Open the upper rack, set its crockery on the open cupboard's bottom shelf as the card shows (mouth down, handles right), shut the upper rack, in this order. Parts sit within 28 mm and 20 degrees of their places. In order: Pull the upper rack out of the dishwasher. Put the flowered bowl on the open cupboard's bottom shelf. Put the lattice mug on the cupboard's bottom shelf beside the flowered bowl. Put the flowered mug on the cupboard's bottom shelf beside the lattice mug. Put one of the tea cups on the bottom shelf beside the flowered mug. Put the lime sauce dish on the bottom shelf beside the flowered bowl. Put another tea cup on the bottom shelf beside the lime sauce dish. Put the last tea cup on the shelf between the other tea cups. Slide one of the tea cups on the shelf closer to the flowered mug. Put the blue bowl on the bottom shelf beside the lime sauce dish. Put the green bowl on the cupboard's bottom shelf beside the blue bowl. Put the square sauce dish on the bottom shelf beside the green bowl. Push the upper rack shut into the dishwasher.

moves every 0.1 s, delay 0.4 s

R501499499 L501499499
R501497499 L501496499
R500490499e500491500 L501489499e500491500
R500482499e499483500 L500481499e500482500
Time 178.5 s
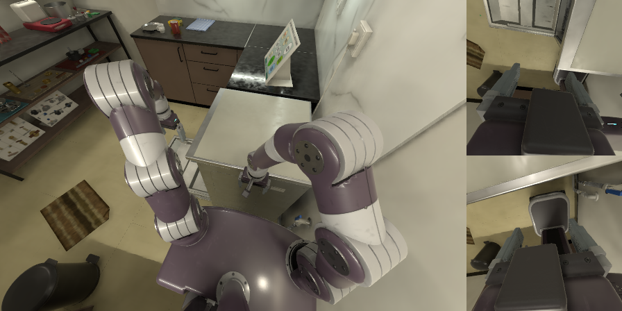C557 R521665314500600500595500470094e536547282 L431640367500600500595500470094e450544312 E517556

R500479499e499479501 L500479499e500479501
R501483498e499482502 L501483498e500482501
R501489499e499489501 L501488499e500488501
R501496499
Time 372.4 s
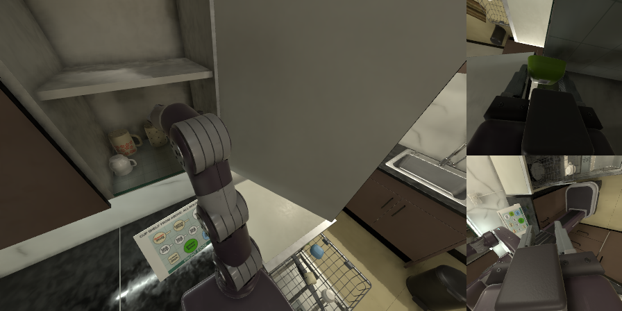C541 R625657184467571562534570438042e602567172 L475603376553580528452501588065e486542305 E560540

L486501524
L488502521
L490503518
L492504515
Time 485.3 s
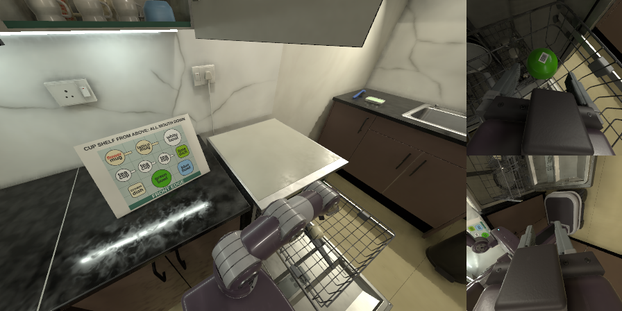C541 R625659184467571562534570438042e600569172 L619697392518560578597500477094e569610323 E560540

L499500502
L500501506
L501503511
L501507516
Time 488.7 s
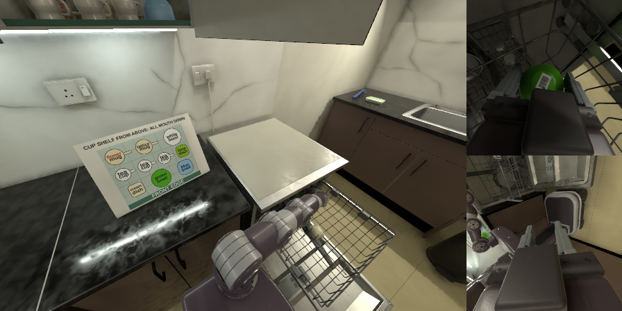C541 R625658184467571562534570438042e600568172 L623708411518560578597500477087e563642328 E560540

L491474469499499501500
L495475465
L499477462
L504482460
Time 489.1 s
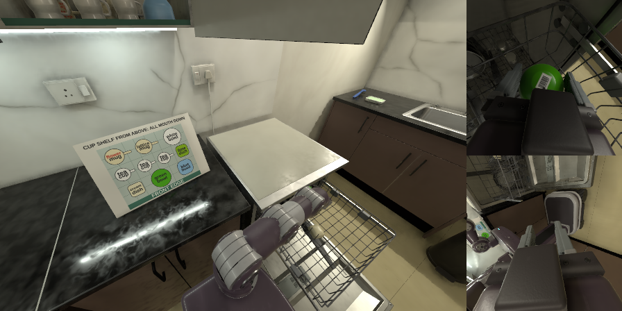C541 R624657184467571562534570438042e600568172 L621701403519559578597500476087e567621328 E560540

L508484458
L508481458499498500500
L506475460497498500500
L500465465495497501500
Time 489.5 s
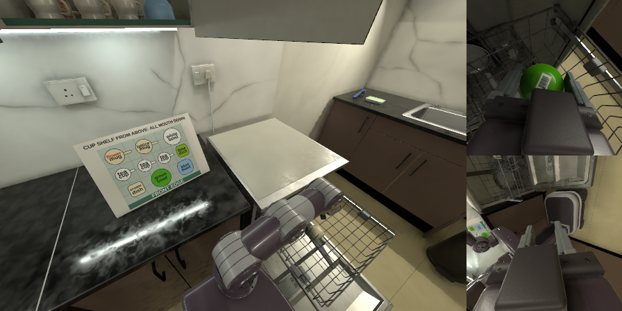C541 R625657184467571562534570438042e600568172 L620691388519560578597500477087e570603321 E560540

L493455470493496501500
L486449474492495501500
L480447478492495501500
L475448483491495501500
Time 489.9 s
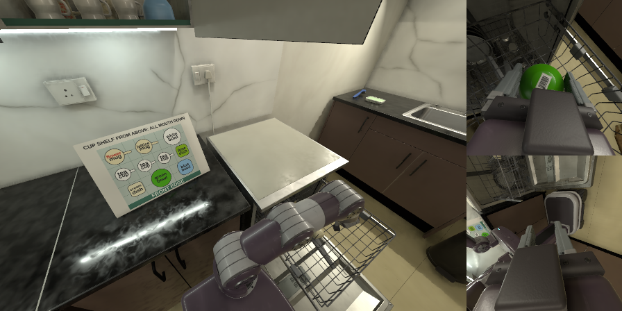C541 R624658184467571562534570438042e600568172 L623682370518561577598499478087e572593309 E560540

L470449487491495501500
L465450492492496501500
L461452497493496501500
L457455502493496502500
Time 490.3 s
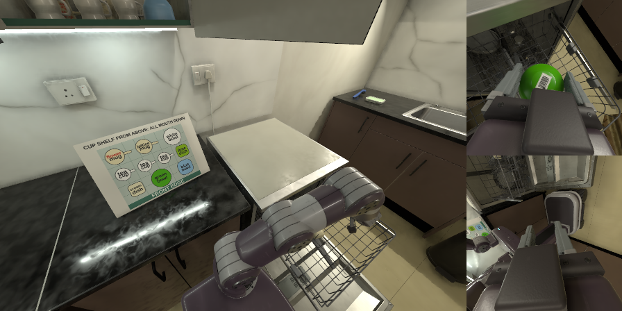C541 R624658184467571562534570438042e600568172 L618660358513569571599498483087e564571302 E560540

L454459506493496502500
L451462509494496501500
L449465512495496501500
L447468515496496501500
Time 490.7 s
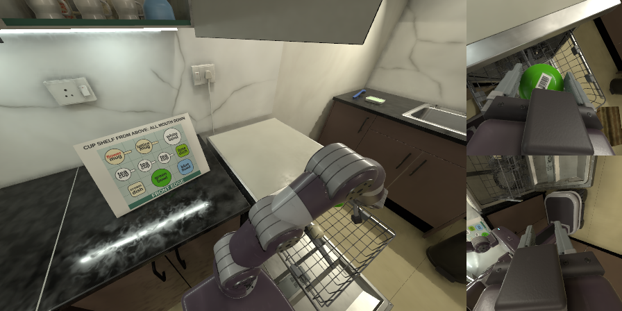C541 R625657184467571562534570438042e600568172 L604639354510577563599497489087e546553299 E560540

L446471516497495501500
L445473517497495501500
L444475517498495501500
L443477517499494501500
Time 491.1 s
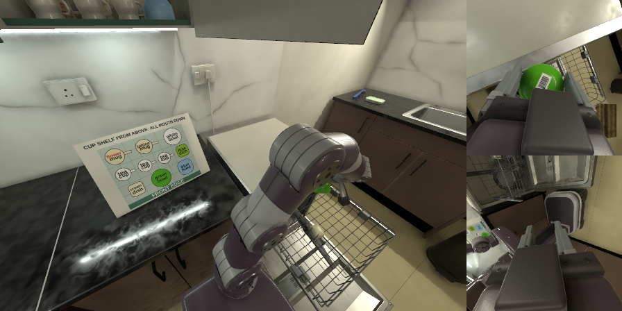C541 R625657184467571562534570438042e601568172 L583622358506582557600497494087e526542296 E560540

L442478515499493500500
L441479514500493500500
L441480513501493501500
L440480511501492501500
